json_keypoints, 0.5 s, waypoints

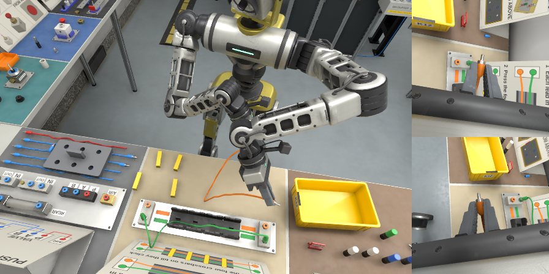R 334 159 203, 15 69 -71, 86 26 44, 12. L 510 226 220, 31 59 -74, 91 4 41, 12. Base. Camera 826 156 877, -54 -21 -81, -39 92 2
{"right": {"points": [316.4, 75.9, 288.0, 320.3, 154.3, 195.8, 348.1, 162.8, 209.9]}, "left": {"points": [471.9, 155.3, 309.4, 524.3, 226.9, 226.9, 494.9, 225.7, 213.5]}, "base": [0.0, 0.0, 0.000]}

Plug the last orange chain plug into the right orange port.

{"right": {"points": [332.5, -13.8, 336.8, 374.7, 51.2, 244.6, 385.8, 60.7, 258.6]}, "left": {"points": [448.5, 168.6, 345.5, 514.8, 231.1, 266.8, 502.3, 223.9, 253.0]}, "base": [0.1, -0.1, 0.000]}
